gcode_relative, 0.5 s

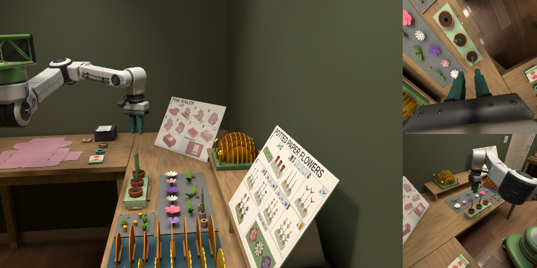R 690 -281 1027, 0 1 -100, -1 100 1, 24. Base. Camera -579 -1016 1445, 90 32 -29, 33 -94 -1

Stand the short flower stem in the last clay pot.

G91 G1 X-48.0 Y-84.1 Z59.8 A-0.5 B0.1 C0.0 S23.9
